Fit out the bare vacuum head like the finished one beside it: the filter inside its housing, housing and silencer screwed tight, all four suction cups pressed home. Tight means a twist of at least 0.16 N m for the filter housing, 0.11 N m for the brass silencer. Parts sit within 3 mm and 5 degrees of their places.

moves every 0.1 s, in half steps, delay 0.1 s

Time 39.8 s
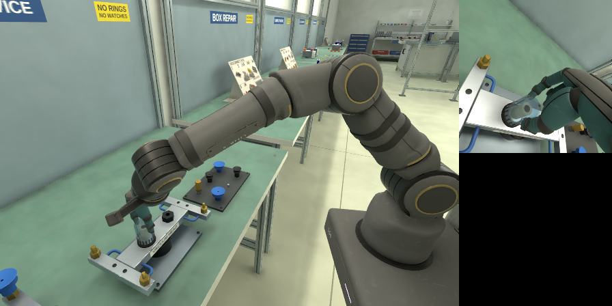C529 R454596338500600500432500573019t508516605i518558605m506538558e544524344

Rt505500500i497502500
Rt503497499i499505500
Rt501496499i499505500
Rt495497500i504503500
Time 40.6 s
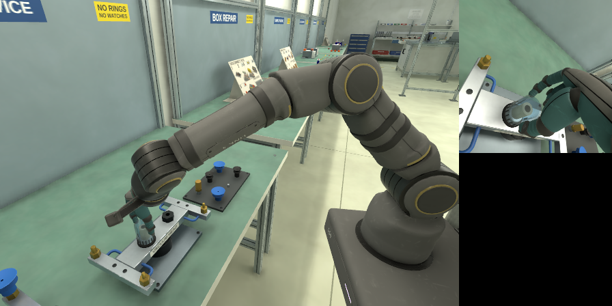C529 R454596337500600500432500573025t504513605i523563605m506538558e544524344

Rt502512500i499489499
Rt508514499i493487497
Rt511510500
Ri493491497
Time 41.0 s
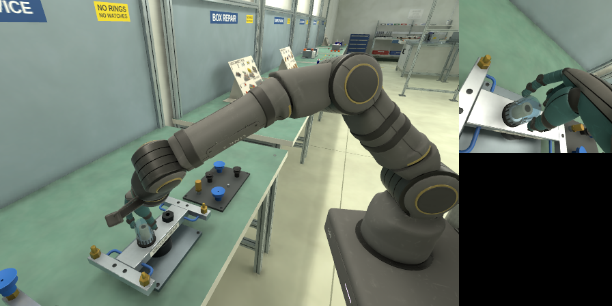C529 R454596337500600500432500573011t497522605i529553605m506538558e544524344

Rt511507500i493491497
Rt511508499i492492497
Rt512509498i492491497
Rt513509497i492491496
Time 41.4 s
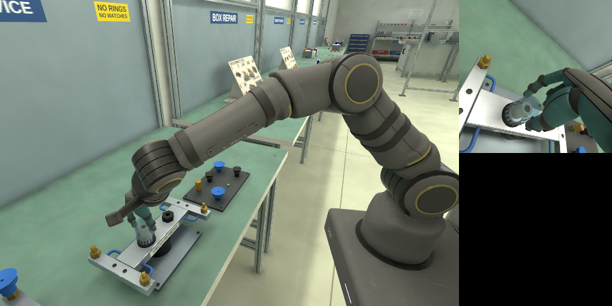C529 R454596338500600500432500573014t501520605i526555605m506538558e544524344

Rt513511497i492490496
Rt512512497i493489497
Rt511513497i495489497
Rt505500500i496501500
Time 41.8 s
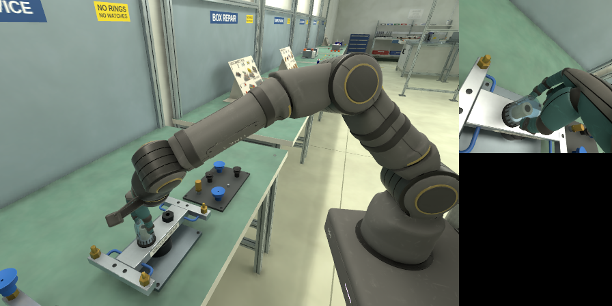C529 R454596338500600500432500573020t510516605i516558605m506538558e544524344

Rt503498500i498503500
Rt502496500i499505500
Rt499497500i502504500
Rt491499500i508502500
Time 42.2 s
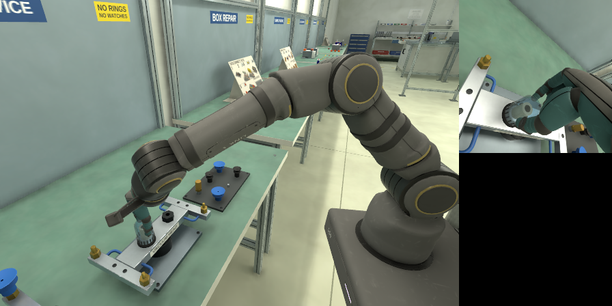C529 R454596337500600500432500573024t514514605i512562605m506538558e544524344

Rt484503500i515497500
Rt482507500i516493500
Rt489509500i511492500
Rt499511500i502490499
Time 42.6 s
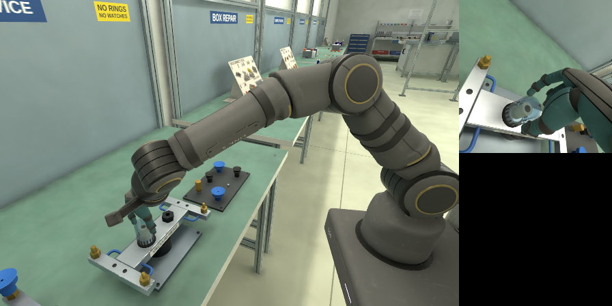C529 R454596337500600500432500573023t500514605i526561606m506538558e544524344

Rt507513499i495488497
Rt509513499i492487497
Rt510509500i493490498
Rt510508499i493491497
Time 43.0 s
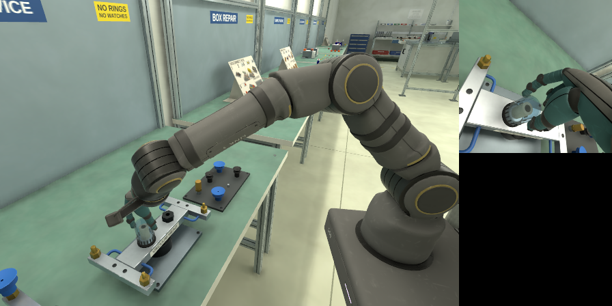C529 R454596338500600500432500573011t498522605i528554605m506538558e544524344

Rt512508499i493491497
Rt512509498i492491496
Rt513510498i492491497
Rt513511497i492491496
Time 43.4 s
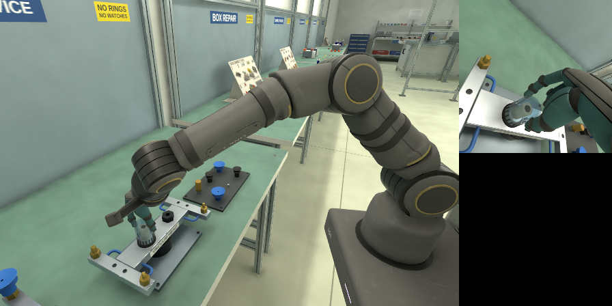C529 R454596338500600500432500573015t501519605i525556605m506538558e544524344

Rt513512497i493490496
Rt512513497i494489497
hold
Rt505499500i497502500
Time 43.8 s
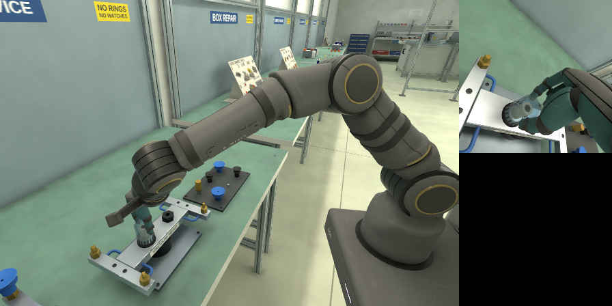C529 R454597338500600500432500573020t511516605i515559605m506538558e544524344

Rt503497500i498505500
Rt501496500i500505500
Rt495498500i506503500
Rt487501500i513499500
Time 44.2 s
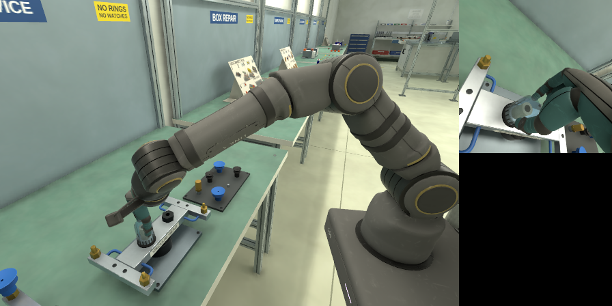C529 R454596337500600500432500573025t515513605i512563605m506538558e544524344

Rt482506500i517494500
Rt485508500i512492500
Rt494510499i505491499
Rt504513499i497489498
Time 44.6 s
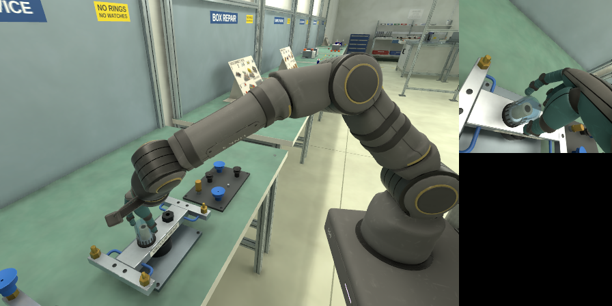C529 R454596337500600500432500573021t498516605i529559605m506538558e544524344

Rt509514499i493487497
Rt511509500i494490498
Ri494491498
Rt511508499i493491497
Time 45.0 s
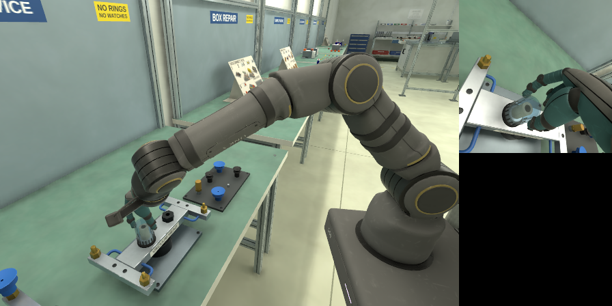C529 R454596338500600500432500573011t498522604i528554605m506538558e544524344

Rt511508499i492492497
Rt513509498i492492496
Rt513510498i492491497
Rt513511497i492490497
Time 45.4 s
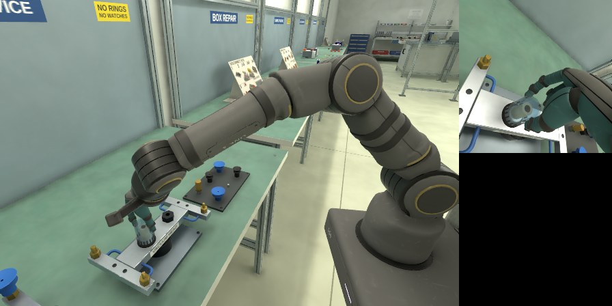C529 R454596338500600500432500573016t502519605i523556605m506538558e544524344

Rt512512497i493489497
Rt510513497
Rt505500500i497501500
Rt503497500i498504500
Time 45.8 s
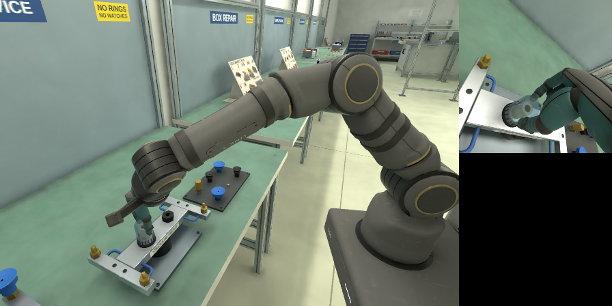C529 R454596338500600500432500573020t512516605i513559605m506538558e544524344

Rt502496500i499505500
Rt498497500i503504500
Rt489500500i510501500
Rt483504500i516496500
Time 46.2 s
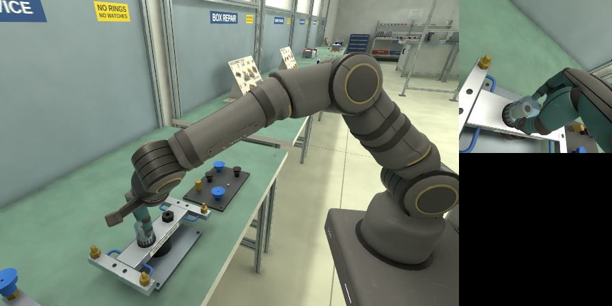C529 R454596337500600500432500573026t515512605i512563605m506538558e544524344

Rt483508500i516493500
Rt491509500i509492500
Rt500511500i500490499
Rt508513499i494487497
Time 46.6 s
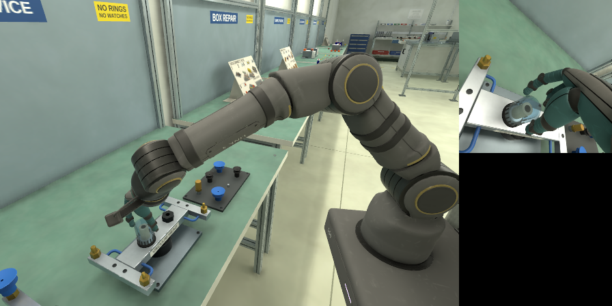C529 R454596337500600500432500573018t496518605i530558606m506538558e544524344

Rt509513499i493487497
R499500503t510509499i493490497
Rt511507499i493491497
Rt512507499i492492497
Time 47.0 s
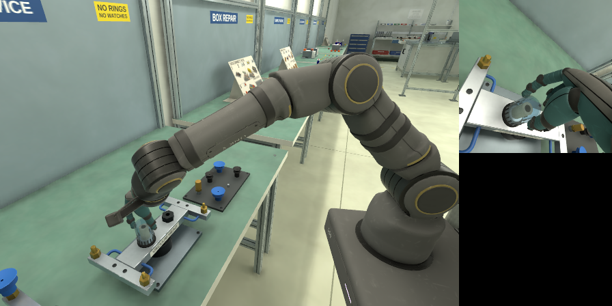C529 R454596338500600500432500573011t498522604i528553605m506538558e544524344

Rt513508499i492492497
Rt513510498i491492497
Rt513511498i492491497
Rt512512497i493490496
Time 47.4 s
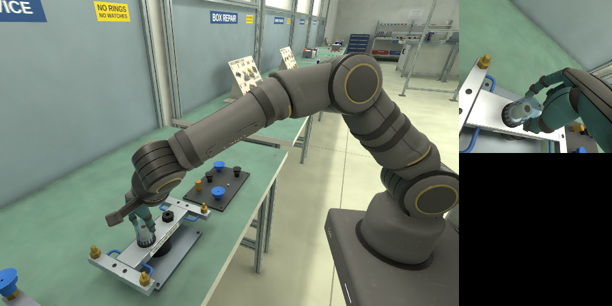C529 R454596338500600500432500573017t504518605i522557606m506538558e544524344

Rt511513497i495489497
hold
Rt504499500i497503500
Rt502496500i498505500
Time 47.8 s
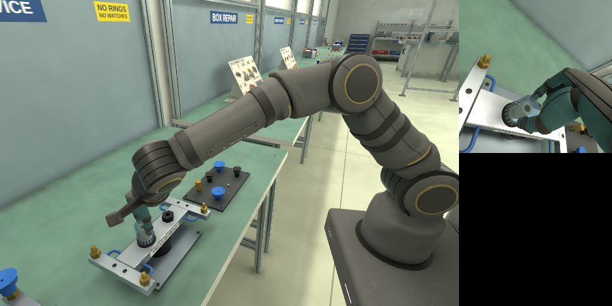C529 R454597338500600500432500573020t514516605i513559605m506538558e544524344

Rt499496500i500505500
Rt493498500i507503500
Rt485502500i514498500
Rt482507500i517494500
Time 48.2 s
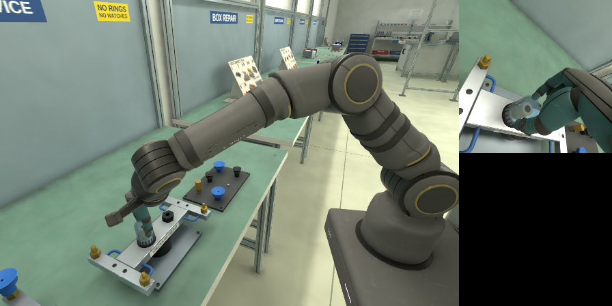C529 R454596338500600500432500573026t513512605i513564605m506538558e544525344

Rt487509500i512493500
Rt497510499i504491499
Rt505513499i496488498
Rt509514499i493487497
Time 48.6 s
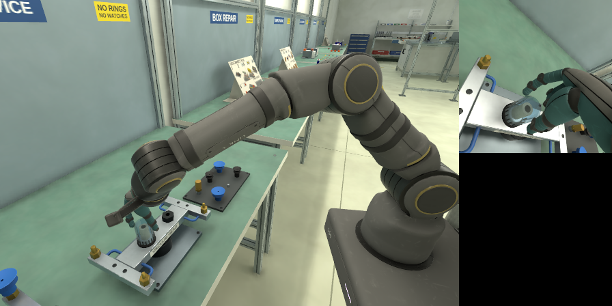C529 R454596338500600500432500573015t496519605i530557605m506538558e544525344

Rt511509500
Ri494491498
Rt512508499i493492497
Rt512509499i492492497
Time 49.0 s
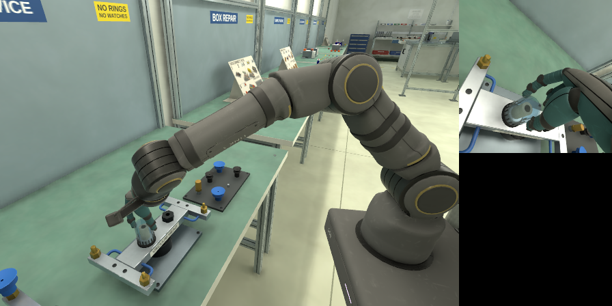C529 R454596338500600500432500573013t499521605i528554605m506538558e544525344

Rt513509498i491492497
Rt513510498i491491497
Rt513512497i492490497
Rt512513497i494489497
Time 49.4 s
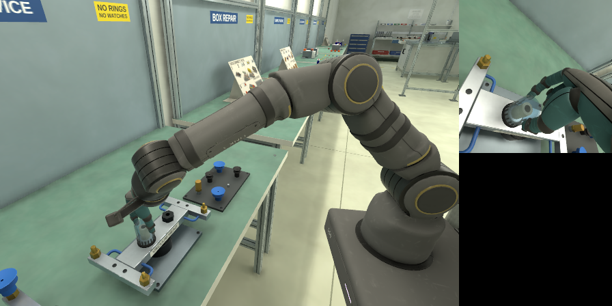C529 R454597338500600500432500573019t506516605i519558606m506538558e544525344

Rt511514497
Rt505500500i497502500
Rt503497500i498505500
Ri499505500
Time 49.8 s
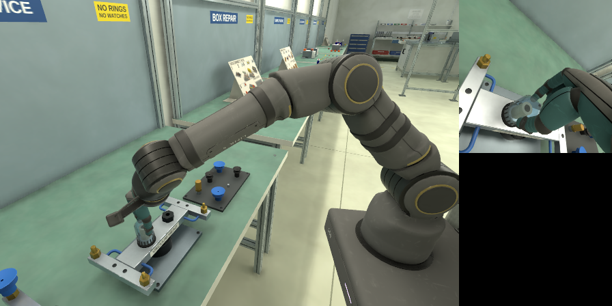C529 R454597338500600500432500573022t513514605i512560606m506538558e544524344

Rt497498499i504503499
Rt489501500i512500500
Rt483505500i517496500
Rt484507500i515494500
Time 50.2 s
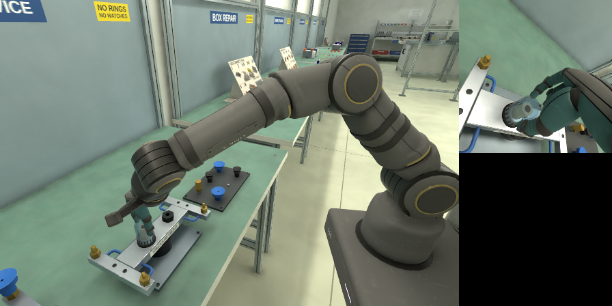C529 R454596338500600500432500573026t508513605i519563605m506538558e544525344

Rt492509500i507492500
Rt502512500i499489499
Rt508514499i493486497
Rt511510500i493489497
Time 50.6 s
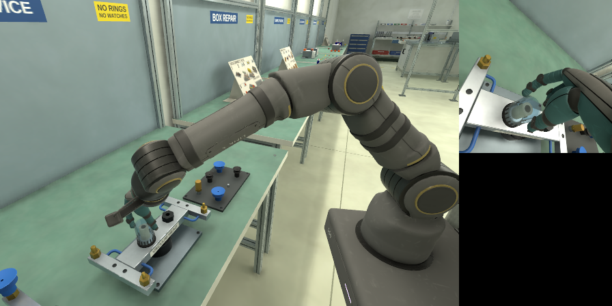C529 R454596338500600500432500573012t497522605i529554605m506538558e544525344

hold
Rt511508499i493492497
Rt512508499i493492497
Rt513509498i492492497
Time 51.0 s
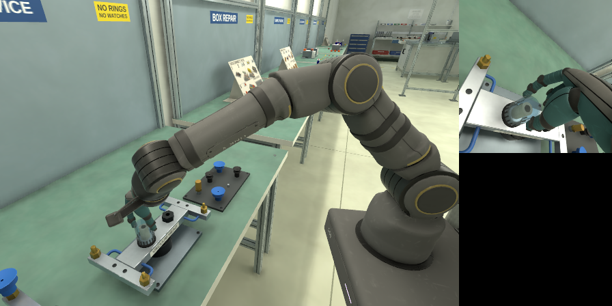C529 R454597338500600500432500573013t500520605i526554605m506538558e544524344

Rt513510498i492492497
Rt513511497i492491496
Rt512512497i493490497
Rt511513497i495489497
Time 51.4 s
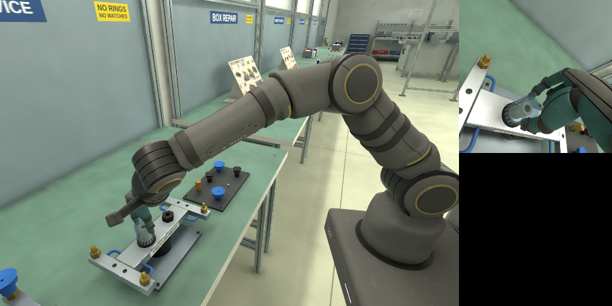C529 R454597338500600500432500573019t508516605i518558605m506538558e544525344

Rt506501500i496501500
Rt504498500i497504500
Rt502496500i498505500
Rt499497500i502504500
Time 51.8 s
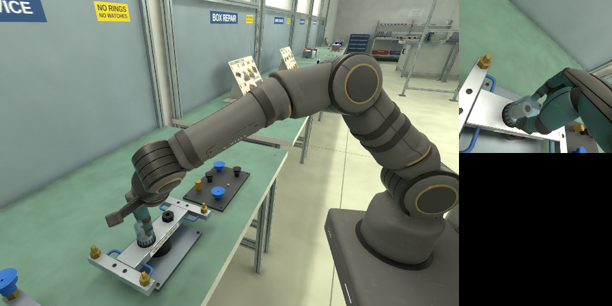C529 R454596338500600500432500573023t514514605i512561605m506538558e544524344

Rt491499500i509502500
Rt484503500i515497500
Rt482507500i516493500
Rt489509500i510492500
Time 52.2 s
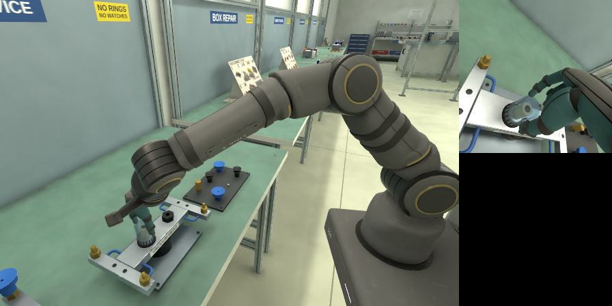C529 R454596338500600500432500573025t503513605i523562605m506538558e544525344

Rt499511499i502490499
Rt507514499i495488497
R501500502t509514499i493487497
Rt511509500i494490498
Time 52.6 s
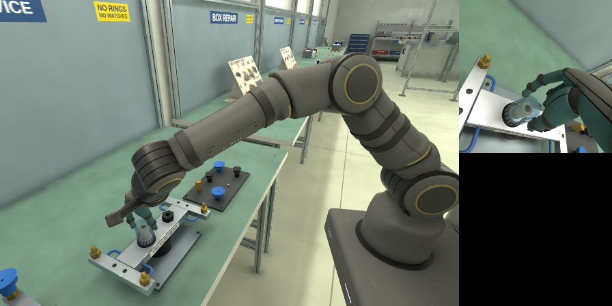C529 R454597338500600500432500573011t497522604i529553605m506538558e544525344

Ri493491498
Rt512507499i492491497
Rt512508498i491491496
Rt513509498i492491496
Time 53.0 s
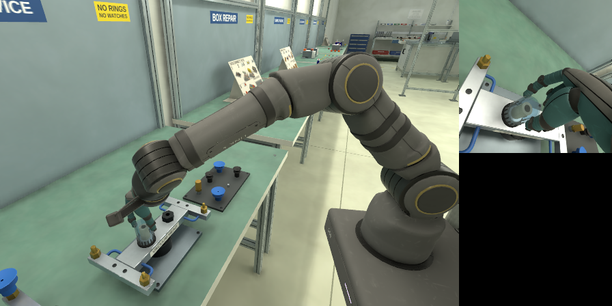C529 R454596338500600500432500573014t501520605i525555606m506538558e544524344

R500500500t513510497i492491496
Rt512512497i492490497
Rt511513497
Rt509514497
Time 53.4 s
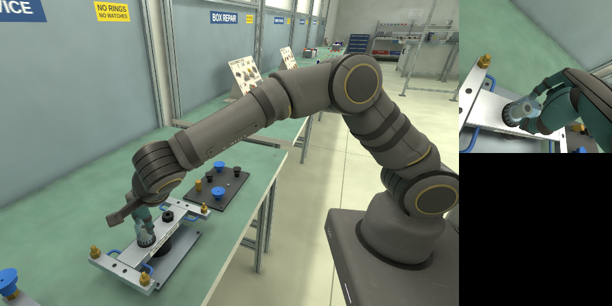C529 R454597338500600500432500573020t510516605i516559605m506538558e544524344

Rt504499500i497502500
Rt502496500i498505500
Rt501496500i500505500
Rt495498500i506503500
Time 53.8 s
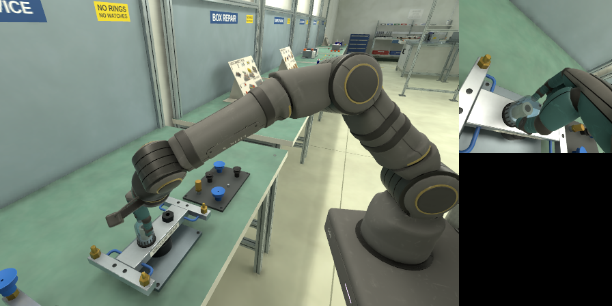C529 R454597338500600500432500573024t514513605i512562605m506538558e544524344

Rt487501500i513499500
Rt482506500i517494500
Rt486508500i513493500
Rt494510500i505491500
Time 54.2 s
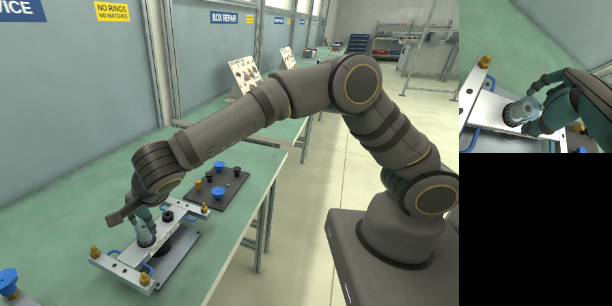C529 R454597338500600500432500573022t500515605i527561606m506538558e544525344

Rt504512499i497489498
Rt509514499i493487497
Rt511509499
Ri493491497
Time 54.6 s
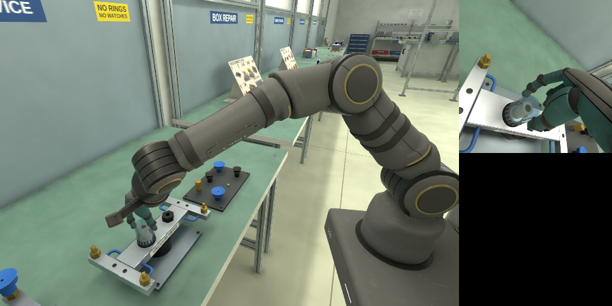C529 R454597338500600500432500573011t498522605i528554605m506538558e544525344

Rt511508499
Rt511509499i492492497
Rt512509498i492492496
Rt513510498i491491497
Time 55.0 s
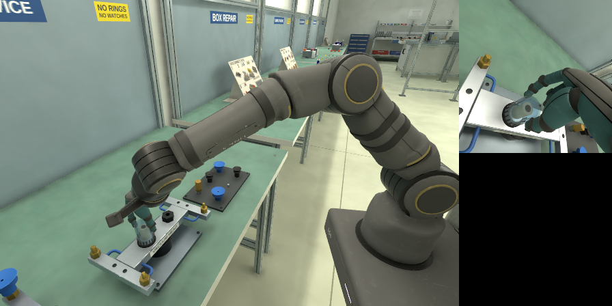C529 R454597338500600500432500573015t501519605i524556605m506538558e544525344

Rt513511498i492490497
Rt512513497i494489497
Rt510514497i496488497
Rt505501499i497501500
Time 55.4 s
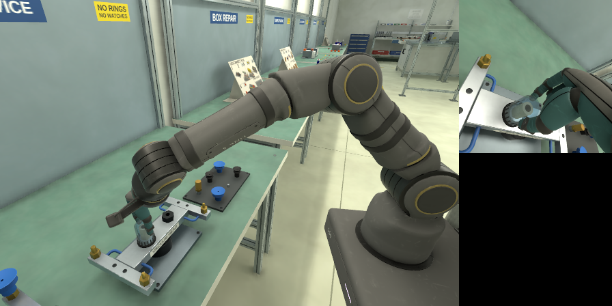C529 R454597338500600500432500573020t511516605i514559605m506538558e544525344

Rt503498500i498504500
Rt502497500i499505500
Rt498498500i503504500
Rt490500500i510501500
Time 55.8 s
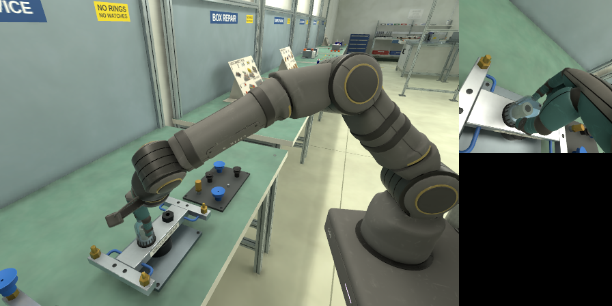C529 R454597338500600500432500573025t514513605i512563605m506538558e544524344

Rt484504500i516496500
Rt483507500i516493500
Rt491509500i509492500
Rt500511500i500490499
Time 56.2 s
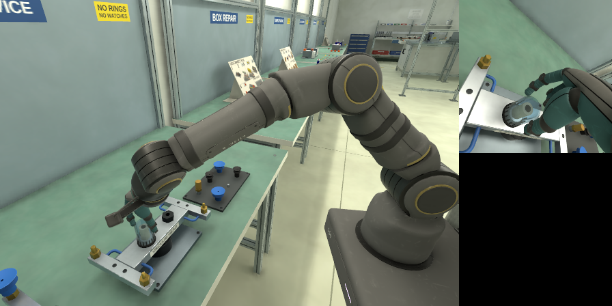C529 R454597338500600500432500573020t497516605i529559606m506538558e544525344

Rt508514499i494487497
Rt509513499i493487497
Rt511508499i494491497
Ri493491497
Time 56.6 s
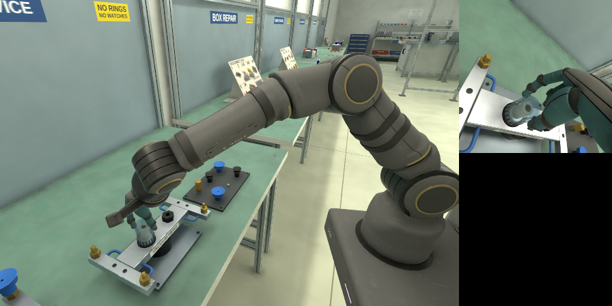C529 R454597338500600500432500573010t498523605i528553605m506538558e544525344

Rt512507499i493492497
Rt512508499i492492497
Rt513509498i492492497
Rt513511498i492491497
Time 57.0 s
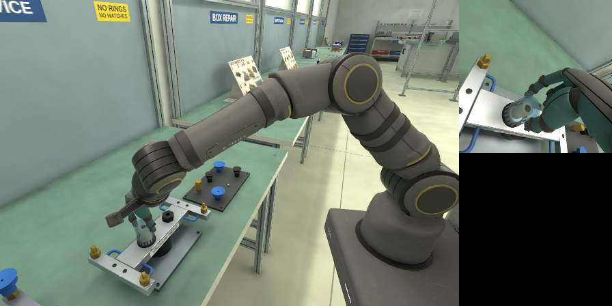C529 R454597338500600500432500573016t503519605i523556605m506538558e544525344

Rt513512497i493490497
Rt511513497i494489497
Rt509514497
Rt504499500i497503500
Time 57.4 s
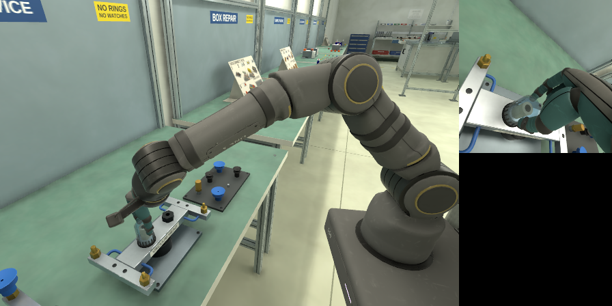C529 R454597338500600500432500573020t512516605i513558605m506538558e544525344

Rt503496500i499506500
Rt500496500i501505500
Rt493498500i507503500
Rt485502500i514498500
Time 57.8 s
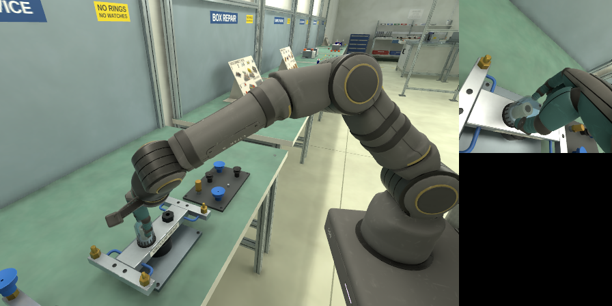C529 R454597338500600500432500573026t515512605i512563605m506538558e544524344

Rt482507500i517494500
Rt487509499i512492499
Rt496510499i503491499
Rt505513499i496488498
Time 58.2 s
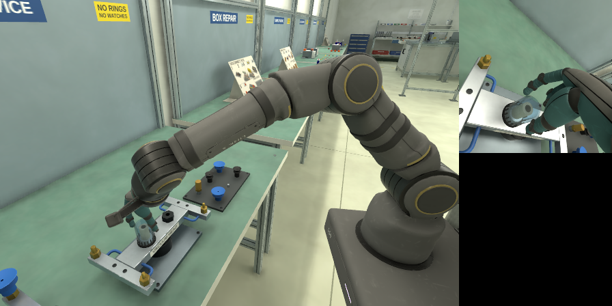C529 R454597338500600500432500573017t496518605i530557605m506538558e544525344

Rt509513499i493487497
Rt511509500i494490498
Ri494491497
Rt511507499i492491497
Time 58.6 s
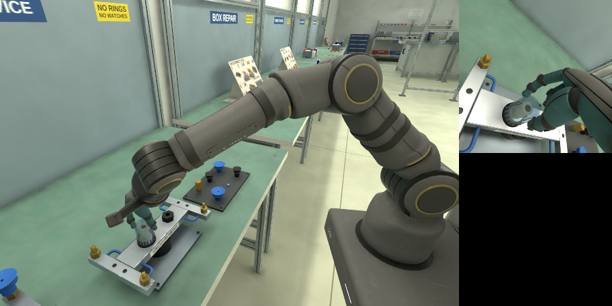C529 R454597338500600500432500573011t498522604i528554605m506538558e544525344

Rt512508499i492491497
Rt513509498i491491497
R500500500t513510498i492491497
Rt513512497i492490496
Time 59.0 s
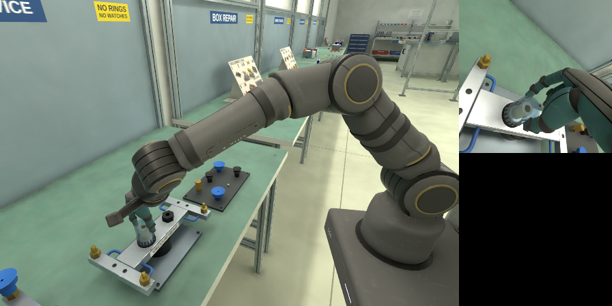C529 R454597338500600500432500573017t504518605i522557606m506538558e544524344

Rt512513497i494489497
hold
Rt505500500i497502500
Rt503497500i498504500
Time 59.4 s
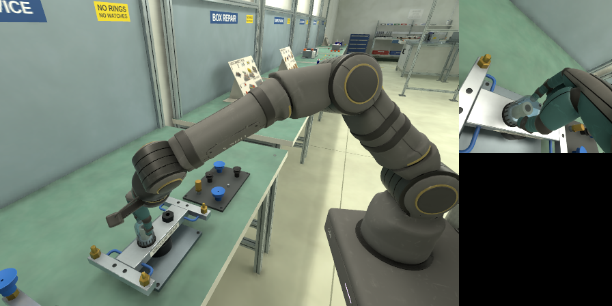C529 R454597338500600500432500573020t513516605i513559605m506538558e544525344

Rt502496500i499505500
Rt496497500i504503500
Rt488500500i511500500
Rt482505500i516495500
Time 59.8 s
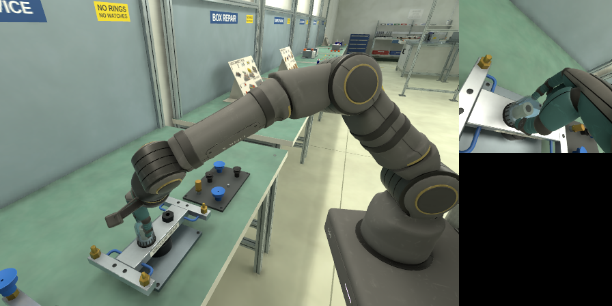C529 R454597337500600500432500573026t513512605i514564606m506538558e544525344

Rt484508500i515493500
Rt492509499i507492499
Rt502512499i499489498
Rt508514499i493487497
